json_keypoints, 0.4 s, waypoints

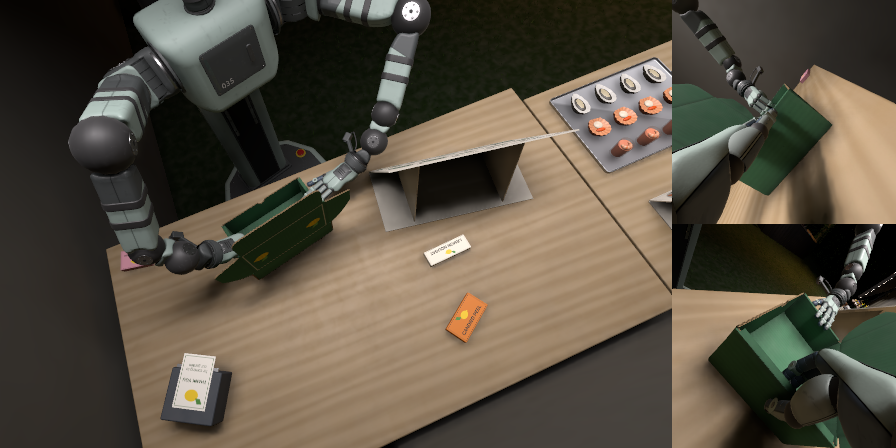R 415 -263 835, 0 -2 -100, 5 100 -2, 5, tips 12 28 104, 19 45 104, 4 47 104, -10 46 102. L 421 15 806, 2 -40 -92, 1 92 -40, 25, tips 47 -87 62, 23 -121 80, 4 -128 86, -15 -121 82. Base. Camera 818 -199 1732, -32 18 -93, 63 78 -6
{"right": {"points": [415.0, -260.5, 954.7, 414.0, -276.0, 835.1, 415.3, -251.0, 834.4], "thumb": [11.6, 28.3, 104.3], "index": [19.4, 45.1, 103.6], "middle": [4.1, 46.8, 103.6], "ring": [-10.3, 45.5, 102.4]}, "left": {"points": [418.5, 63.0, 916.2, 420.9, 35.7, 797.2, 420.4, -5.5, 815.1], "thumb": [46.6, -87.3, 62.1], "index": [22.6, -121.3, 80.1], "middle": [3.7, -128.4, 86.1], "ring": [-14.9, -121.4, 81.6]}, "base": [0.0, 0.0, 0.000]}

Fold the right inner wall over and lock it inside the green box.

{"right": {"points": [416.1, -260.3, 954.1, 414.8, -278.9, 834.6, 416.4, -248.9, 833.7], "thumb": [11.6, 24.8, 104.5], "index": [19.5, 48.4, 104.1], "middle": [4.1, 50.3, 103.8], "ring": [-10.4, 49.0, 102.8]}, "left": {"points": [418.7, 63.1, 898.9, 418.5, 36.2, 781.0, 418.7, 8.6, 790.9], "index": [22.6, -107.6, 92.8], "middle": [3.5, -123.2, 91.0], "ring": [-15.0, -111.2, 90.9]}, "base": [0.1, -0.2, -0.001]}
